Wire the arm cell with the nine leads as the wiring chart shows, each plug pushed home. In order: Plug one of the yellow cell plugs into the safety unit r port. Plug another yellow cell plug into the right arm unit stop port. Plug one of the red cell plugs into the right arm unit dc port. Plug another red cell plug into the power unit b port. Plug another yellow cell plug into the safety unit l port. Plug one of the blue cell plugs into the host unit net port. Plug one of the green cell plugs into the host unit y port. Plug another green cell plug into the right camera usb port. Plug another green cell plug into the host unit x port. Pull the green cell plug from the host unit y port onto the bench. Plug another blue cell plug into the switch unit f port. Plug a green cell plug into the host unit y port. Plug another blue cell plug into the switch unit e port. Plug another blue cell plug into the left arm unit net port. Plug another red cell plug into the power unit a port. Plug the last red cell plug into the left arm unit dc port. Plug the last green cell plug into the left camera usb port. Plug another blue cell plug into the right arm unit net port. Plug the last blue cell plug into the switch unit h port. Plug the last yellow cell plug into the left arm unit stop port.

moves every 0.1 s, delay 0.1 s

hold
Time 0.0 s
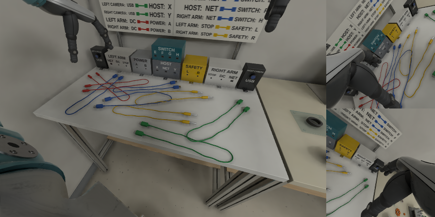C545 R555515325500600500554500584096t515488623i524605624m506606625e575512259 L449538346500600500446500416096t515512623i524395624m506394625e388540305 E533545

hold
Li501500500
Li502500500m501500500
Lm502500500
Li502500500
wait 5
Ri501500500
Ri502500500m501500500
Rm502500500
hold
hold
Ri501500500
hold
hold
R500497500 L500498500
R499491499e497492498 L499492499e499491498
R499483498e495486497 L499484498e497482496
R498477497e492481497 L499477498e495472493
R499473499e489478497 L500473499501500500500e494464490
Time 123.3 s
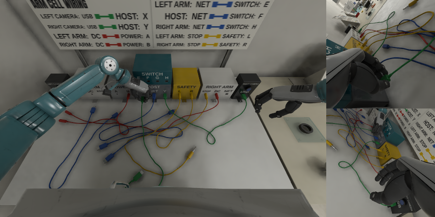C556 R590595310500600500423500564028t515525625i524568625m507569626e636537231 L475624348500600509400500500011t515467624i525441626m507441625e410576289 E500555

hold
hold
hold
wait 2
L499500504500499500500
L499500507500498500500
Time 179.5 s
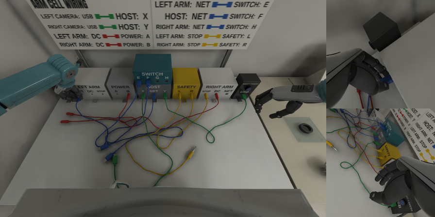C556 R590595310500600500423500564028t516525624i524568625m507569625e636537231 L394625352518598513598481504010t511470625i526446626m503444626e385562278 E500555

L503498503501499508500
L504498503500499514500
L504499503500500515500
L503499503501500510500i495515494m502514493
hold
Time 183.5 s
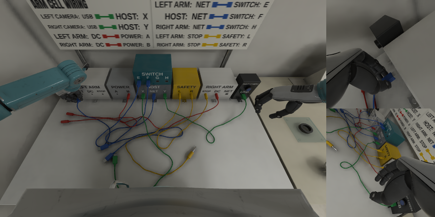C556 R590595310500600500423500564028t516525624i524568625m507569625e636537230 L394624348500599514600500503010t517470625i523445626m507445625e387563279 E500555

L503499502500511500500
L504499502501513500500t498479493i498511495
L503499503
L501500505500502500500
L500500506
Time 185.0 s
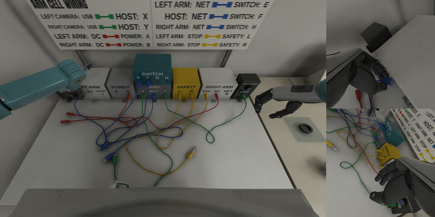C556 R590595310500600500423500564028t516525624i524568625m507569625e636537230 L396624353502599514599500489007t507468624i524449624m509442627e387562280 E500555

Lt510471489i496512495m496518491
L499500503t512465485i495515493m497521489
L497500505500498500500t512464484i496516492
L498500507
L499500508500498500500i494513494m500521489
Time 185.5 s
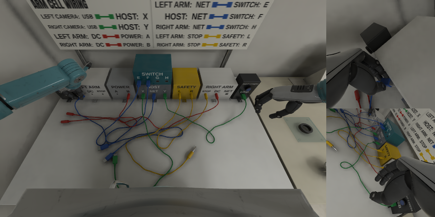C556 R590595310500600500423500564028t516525624i524568625m507569625e636537230 L395624354502599514600500491003t502465622i522451624m504443627e388562281 E500555

L501500508500498500500
L501500507500497500500
L502499507t517471488i495511495m499522488
hold
L504498507
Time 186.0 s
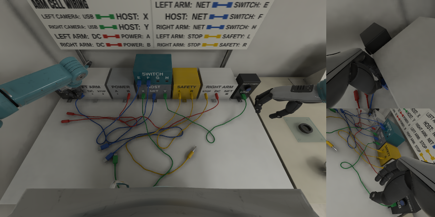C555 R590595310500600500423500564028t516525624i524568625m507569625e636537231 L394624355501599513600500495000t499458620i524457623m507443628e390563283 E500555

Lt519471488i495510495m497524487
hold
hold
Lt516484493i499504498m497519489
hold
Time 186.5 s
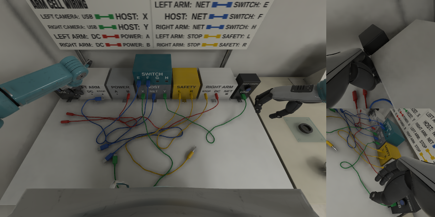C556 R590595310500600500423500564028t516525624i524568625m507569625e636537231 L395624356501599514600500494000t501445616i519466619m507449626e390563283 E500555

hold
L501500502500500500500t516488495i501497501m497515490
hold
Lt515491497i502494502m497514491
Lt515490496
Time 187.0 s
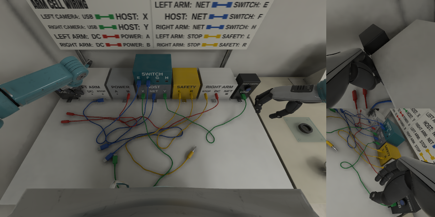C555 R590595310500600500423500564028t516525624i524568625m507569625e636537231 L395624356501599515600499495000t502445616i518467617m508448626e390563283 E500555

Lt515484492i502496502m496517489
L499500503t514485493m496517490
L498500498t512492497i503492504m497513492
L500500492498502500500t509504504i504486507m499504497
L507501486497511500500t513520508i505477507m500493499
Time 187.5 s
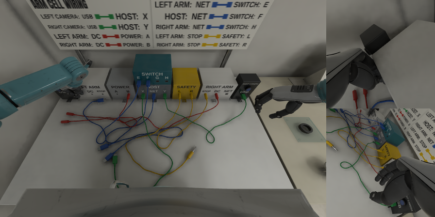C556 R590595310500600500423500564028t516525624i524568625m507569625e636537230 L395624355501599515600500494000t499446616i520462619m504447626e390563282 E500555

L514501483496521501500t511515507i503485504m502497499e484493486
L517500484495527502500t512519507i501486502m500493499
L517500488495526501500t507515503i500488501m500492500
L511501493496516500500m500492500
hold
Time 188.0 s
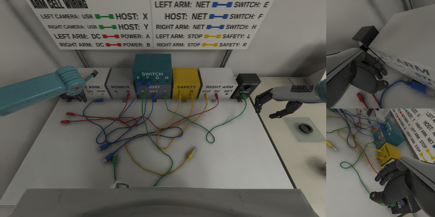C556 R590595310500600500423500564028t516525624i524568625m507569625e636537230 L403624348503600507590500457015t513468624i524438625m506438625e383560276 E500555

hold
hold
L498511501499499501500t500499500i500501500m500501500
L496521501
L497523500
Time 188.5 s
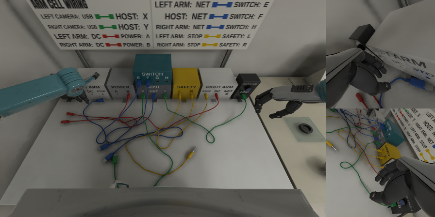C556 R590595310500600500423500564028t516525624i524568625m507569625e636537230 L403627348502600505590500456021t515471625i524435625m506435625e383561276 E500555

L499518500
L500513500
L500509500t500496500i500503500m500503500
L500505500t500494500i500505500m500505500
L500502500i500505500m500505500
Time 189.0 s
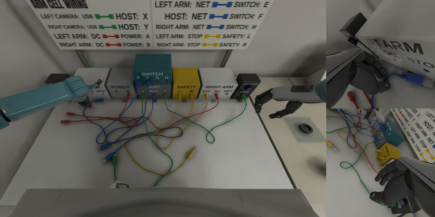C556 R590595310500600500423500564028t516525624i524568625m507569625e636537230 L402634348502600505590501456017t515469625i524437626m506437625e385565276 E500555

Lt500494500i500506500m500505500
Lt500494500i500506500m500505500
Lt500494500i500506500m500505500
Lt500493499i500506500m500505500
Lt500492499i500506499m500505500
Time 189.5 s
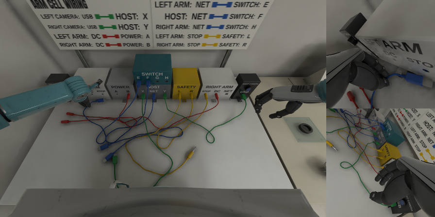C556 R590595310500600500423500564028t516525624i524568625m507569625e636537231 L402634348502600505590500456002t515462625i524445626m506445625e385565276 E500555

Lt500492499i500507499m500505500
Lm500505500
Lt500494499m500505500
Lt500493498i498503499m500502499
L502503498499498500500t501488496i498505498m500504497
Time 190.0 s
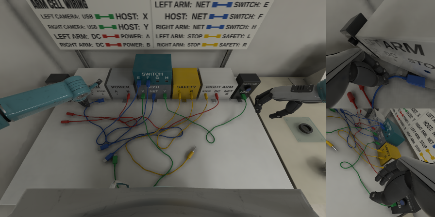C556 R590595310500600500423500564028t516525624i524568625m507569625e636537230 L402634348502600506590501456000t515459626i525451625m506450626e385565276 E500555

L504502494499492500500t501484494i497507497m499506496
L505502490500487500500
L506501488500484500500
L507501486500482499500e507503506
L507501486500479500500
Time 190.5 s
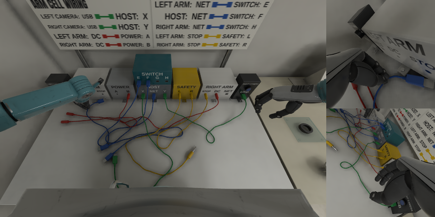C556 R590595310500600500423500564028t516525624i524568625m507569625e636537230 L404634344501600506597501475000t514456625i523452625m506450625e387566277 E500555

L507501485499478500500
L508501486499479500500
L506501488500483500500
L503501493500491500500
L501501497
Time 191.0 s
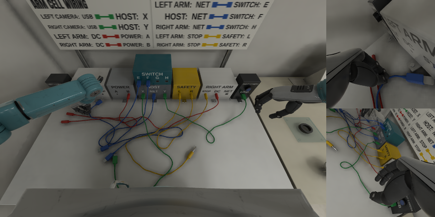C556 R590595310500600500423500564028t516525624i524568625m507569625e636537230 L407634337499600506600500509000t514456625i523452625m506450625e391569280 E500555

hold
L500501500499500500500
L500501500
hold
L502501499
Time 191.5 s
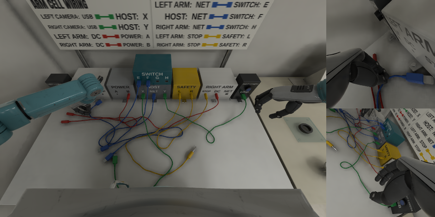C556 R590595310500600500423500564028t516525624i524568625m507569625e636537230 L407634337499600505600500510000t514456625i523452625m506450625e392570280 E500555

L507501498
L512501498
L515501498
L515501498
L515501498
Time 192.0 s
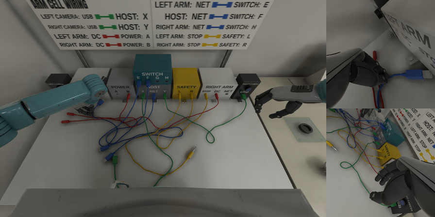C556 R590595310500600500423500564028t516525624i524568625m507569625e636537230 L412634336499600505600501510000t514456625i523452625m506450625e393571281 E500555

L513501498i498505498
Lt502494497i500500499m500501498
Lt502506499i501491501m501494499
Lt501513500i501488501m501490500
Lt501514501i500488501m501490501
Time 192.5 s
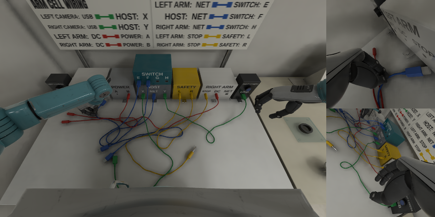C556 R590595310500600500423500564028t516525624i524568625m507569625e636537230 L416635335499600505600500510000t514456623i524448625m506447624e395572282 E500555

Li500489500m500494501
Lt500503500i500491500
Lm500498500
L500499500t500503500i500496500m500495500
L500495500t500503500i500500501m500494500
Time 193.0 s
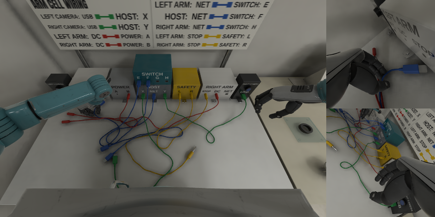C556 R590595310500600500423500564028t516525624i524568625m507569625e636537230 L416635335499600505600500510016t515468624i524434625m506439625e396572282 E500555

L500488502t500505500i500499500m500494500e497492503
L500479507t500504500i500499500
L501474513501502500500t500504500i500498499
L504474519502510500500i500498500
L506478523504517500500
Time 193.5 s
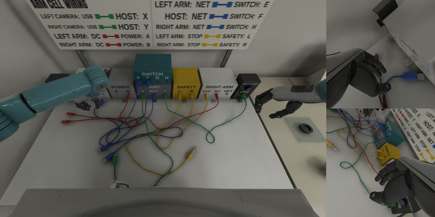C556 R590595310500600500423500564028t516525624i524568625m507569625e636537230 L416625339499600506600500507026t515473624i524433625m507432625e395568284 E500555

L506485526505520500500
L505492523504517500500
L502497513502510500500
hold
hold
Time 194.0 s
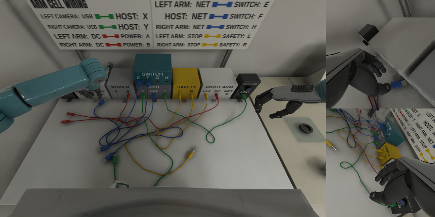C556 R590595310500600500423500564028t516525624i524568625m507569625e636537230 L419620349502599511598501480028t515474624i524432625m507432625e394564286 E500555

L500491497
L500481492
L500473484501503499500e485487492
L500473477500507499500e480485487
L499488481500513500500
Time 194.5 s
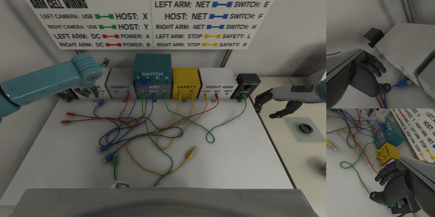C556 R590595310500600500423500564028t516525624i524568625m507569625e636537230 L419611345503599513597500477028t515474624i524432625m507432625e390561284 E500555

L499507491500518500500
L498520508499519500500
L499523523500516500500
L499520525500512499500
L500515519500508499500
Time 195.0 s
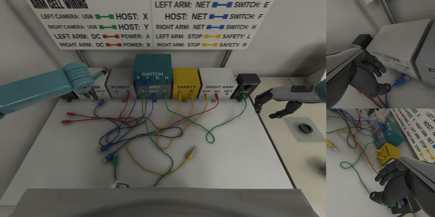C556 R590595310500600500423500564028t516525624i524568625m507569625e636537230 L418617347506599511586500450028t515474624i524432625m507432625e385560278 E500555

L500508510
hold
hold
hold
L500516500i500501500
L500531500500499501500
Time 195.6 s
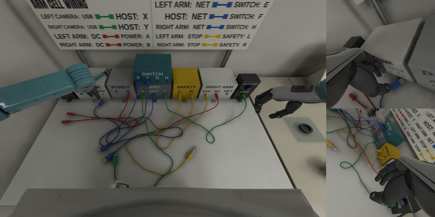C556 R590595310500600500423500564028t516525624i524568625m507569625e636537230 L418620350507599511584500446027t515474624i524432625m507432625e386561279 E500555

L500533501e507511503
L500525501
L500517500t500499500i500499500
L500512500t500498500i501502500m500502500
L500506500t500496500i500504500m500504500
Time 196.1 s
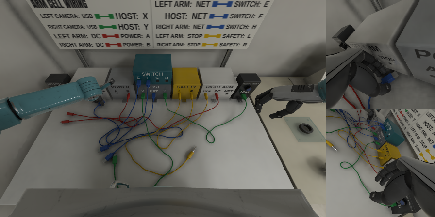C556 R590595310500600500423500564028t516525624i524568625m507569625e636537230 L418633350506599511584500446027t515474624i523433625m507432625e389566280 E500555

Lt500496500m500504500
Lt500496500i500504500m500504500
Lt500496500i500504500m500504500
Li500504500m500504500
Lt500496500i500505500m500504500
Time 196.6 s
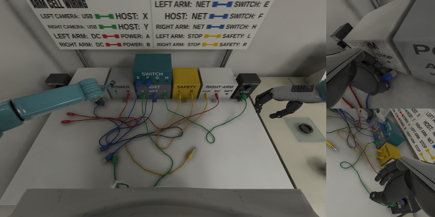C556 R590595310500600500423500564028t516525624i524568625m507569625e636537230 L418634351506599511584501446016t515469624i524438625m507437625e389567280 E500555

Lt500501500i500499500m500504501
Li500499500m500504501
Lt501491497i499505498m500502499
Lt502480494i498510497m499505497
Lt502474491i498513496m499508495
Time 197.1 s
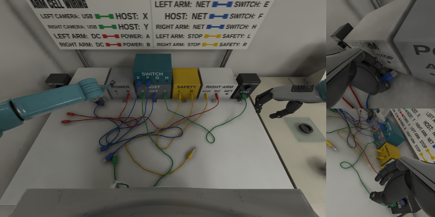C556 R590595310500600500423500564028t516525624i524568625m507569625e636537230 L418634351506599511584501446014t515469624i524440625m507441625e389566280 E500555

Li498512496m499509495
Li498513495m499510495
hold
L499500499
L499494494
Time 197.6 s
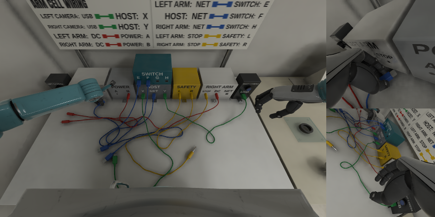C556 R590595310500600500423500564028t516525624i524568625m507569625e636537230 L418634351506599511584500446010t515466624i524441625m506441624e389567280 E500555

L499486489500499500500
L498477484500494500500
L494472479500488500500
L485472474500482500500
L475476472500476500500
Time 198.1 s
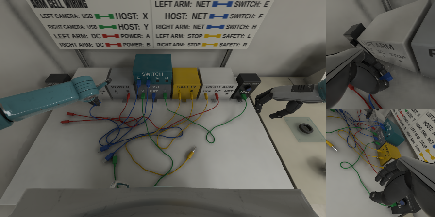C556 R590595310500600500423500564028t516525624i524568625m507569625e636537230 L417626344506599512589500454010t514466624i524441625m506441624e385564277 E500555

L466486475499474499500e487490488
L461496481499475499500e489491488
L463505492499480500500
L470511502499486500500
L482514509500492500500
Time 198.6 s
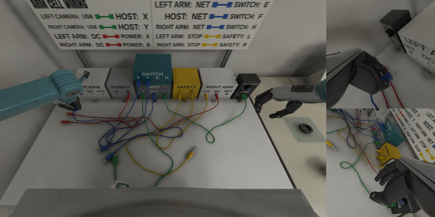C556 R590595310500600500423500564028t516525624i524568625m507569625e636537230 L400620333501599513600499494010t514466624i524441625m506441624e379560270 E500555

L493512513
L498507509500500501500
hold
hold
hold
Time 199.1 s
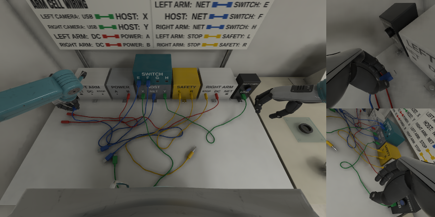C556 R590595310500600500423500564028t516525624i524568625m507569625e636537230 L395625337500599512600500501010t514466624i524441625m506441624e381562272 E500555

L500499508502500500500
L500499516503500500500
L500499520503500500500
L500499519503500500500
L500499516
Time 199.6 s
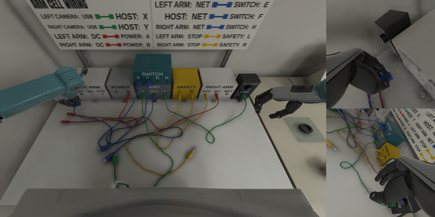C556 R590595310500600500423500564028t516525624i524568625m507569625e636537230 L395625344500599516600500501010t514466624i524441625m506441624e383563275 E500555

L500499511
L500500506
hold
hold
hold
L500500503502500500500
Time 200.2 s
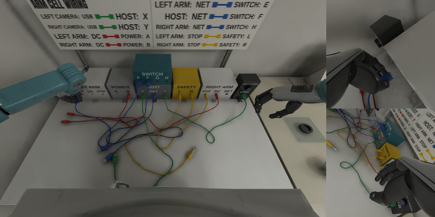C556 R590595310500600500423500564028t516525624i524568625m507569625e636537230 L395625348500599517600500501010t514466624i524441625m506441624e386563277 E500555

L499500506
L500500507501500500500
L500500507
L500500507
L500500507
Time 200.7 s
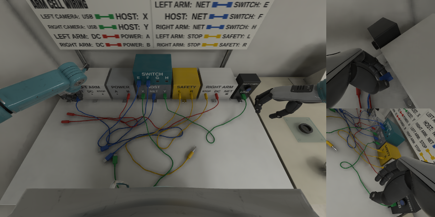C556 R590595310500600500423500564028t516525624i524568625m507569625e636537230 L395625351500598519600500501010t514466624i524441625m506441624e387564279 E500555

hold
L501499503501500500500t505477491
L501499502
hold
Lt506473488i497514494m500512494
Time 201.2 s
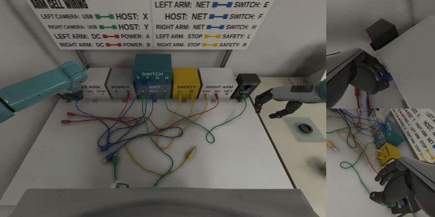C556 R590595310500600500423500564028t516525624i524568625m507569625e636537230 L395625352500598519600500501010t514466624i524442625m506441624e388564279 E500555

L501500504500499500500t506469486i497517493m500514493
L502500507t507468485
L502500508501498500500
L502500509
L502500511501498500500
L503500511501498500500e507497509
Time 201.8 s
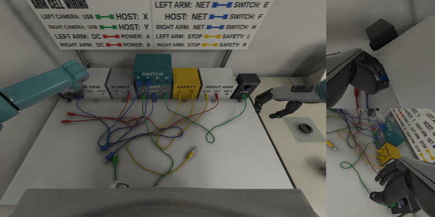C555 R590595310500600500423500564028t516525624i524568625m507569625e636537231 L395625354499598519600500504010t513466624i524442625m507441624e390565282 E500555

L503499509
L502499509501500499500t506468485
hold
hold
L501500501
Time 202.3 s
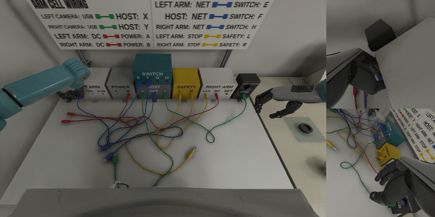C555 R590595310500600500423500564028t516525624i524568625m507569625e636537231 L395625355499598518600500507009t511466623i524442625m507440624e391564284 E500555

L500500495
L499500495
Lt505475490i497513495m498511495
L500500499t501491498i499504499m499504499
L500499499t499500500i500499500m500499500
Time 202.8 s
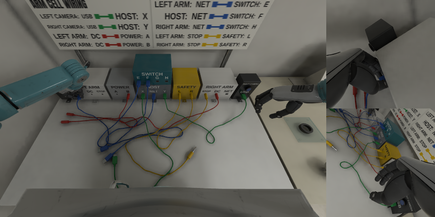C556 R590595310500600500423500564028t516525624i524568625m507569625e636537230 L395625353499598520600499506010t513466624i524442625m507440624e389563281 E500555

L499490494t499501500i500499500m501499500
L498481488500501500500t499501499i500498499m500498499
L496479482499508500500t500502499i500498499m500498499
L494485479497516500500t501506500i500494500m500494500
L492492479496524501500t502507501i500493501m500494501
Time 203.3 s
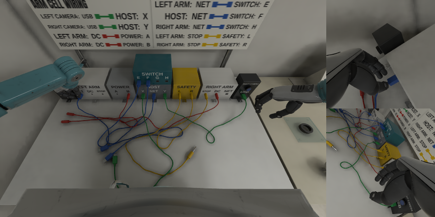C556 R590595310500600500423500564028t516525624i524568625m507569625e636537230 L394619349500598519600500501014t512468624i524439625m507438624e385561278 E500555

L493497482495529501500t502505501
L494499484495531501500t502503500i500497500
L495500485495531502500m499499500
L494501485496531502500i500499500
L494502486496531502500t501500500
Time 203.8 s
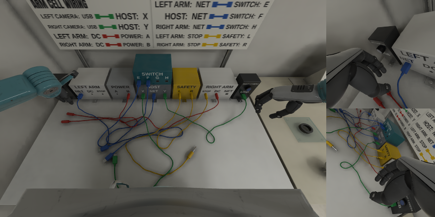C556 R590595310500600500423500564028t516525624i524568625m507569625e636537230 L391617339505600508585501447028t514475624i524432625m507432625e371552258 E500555

L495503486496532503500
L495503486497532504500
L494503485498531504500
L494504484498530504500
L495504485498528504500
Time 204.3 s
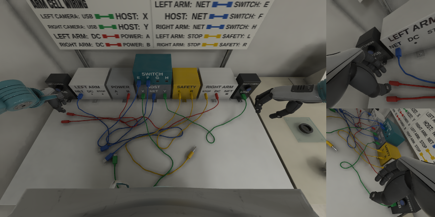C556 R590595310500600500423500564028t516525624i524568625m507569625e636537230 L388618331501600501546501411028t515475624i524432625m506432625e366547247 E500555

L495503486499524503500
L495503488500519502500
L496502490500514502500
L498502494
L499501497499502500500
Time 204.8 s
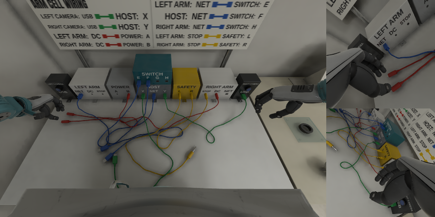C556 R590595310500600500423500564028t516525624i524568625m507569625e636537230 L385620325495600501507501400028t515475624i524432625m506432625e365541238 E500555

hold
L500500500500500500500
L500500500
L500500500
L500502500t500498500i500502500m500502500
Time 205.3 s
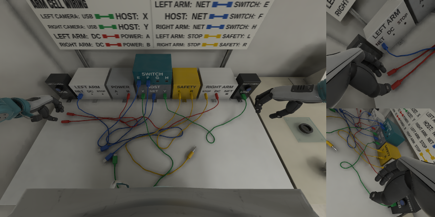C556 R590595310500600500423500564028t516525624i524568625m507569625e636537230 L385620324495600500505501400028t515475624i524432625m506432625e365541238 E500555

L499515500500500497500t500496500m500501500
L498529500500501495500t500499500
L499530501500501496500t500496499i500503499m500502499
L500525500t500501500i500500499m500500501
L500518500i500499500
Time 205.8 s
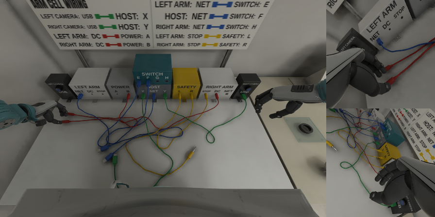C556 R590595310500600500423500564028t516525624i524568625m507569625e636537230 L385629324500600500504500400024t515472624i524434625m506433625e365544240 E500555

L500513500t500500501i500501501m500501501
L500507500t500497501i500503501m500505500
Li500505500m500506500
Lt500495500i500506500m500506500
Lt500494500i500506500m500506500
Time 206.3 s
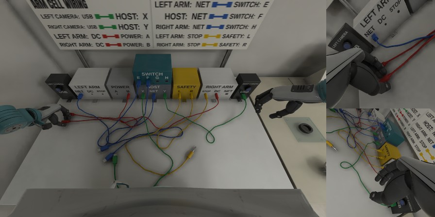C556 R590595310500600500423500564028t516525624i524568625m507569625e636537231 L384634324500600500504500400019t515471625i524437626m506437626e365546242 E500555

Lt501494500i500506500m500506500
Lt501493500i500506500m500506500
Lt501491499i500506500m500506500
Lt501491498i499503499m500502499
Lt502482494i498506497m500505496
